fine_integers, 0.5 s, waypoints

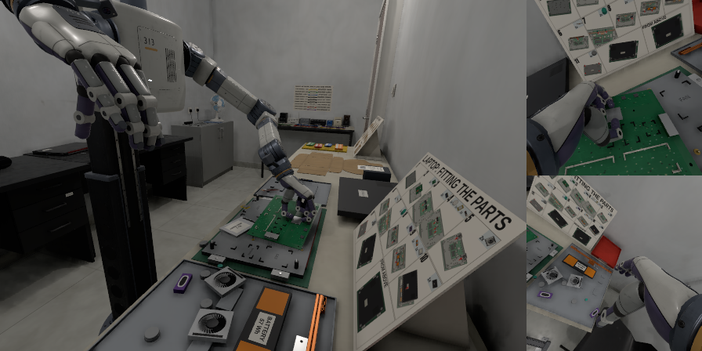R 413 -428 330, 0 0 -100, 100 0 0, 96, tips 15 -12 123, 21 106 124, 4 106 125, -13 107 122, -28 104 102. L 565 8 28, 1 -30 -95, -100 -1 0, 12, tips 15 -27 107, 17 -65 110, 6 -45 63, -10 -43 56, -22 -42 51. Base. Camera 693 -665 380, -32 90 -30, 94 34 3
41346,-42753,33039,-22208,-22208,17,9600,1494,-1194,12309,2112,10563,12425,394,10617,12531,-1255,10667,12163,-2812,10436,10223,56478,801,2802,20700,-20441,3267,1244,1460,-2745,10718,1710,-6514,10986,622,-4464,6294,-990,-4274,5577,-2184,-4169,5120,0,0,0

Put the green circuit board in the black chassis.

41360,-42764,33027,-22206,-22207,19,9600,1493,-1193,12310,2113,10562,12425,394,10616,12531,-1256,10666,12164,-2813,10435,10223,56397,670,2303,20252,-21751,1928,0,1848,-4263,9916,2023,-4870,10034,622,-4466,6285,-1005,-4254,5577,-2150,-4168,5127,-1,4,-1
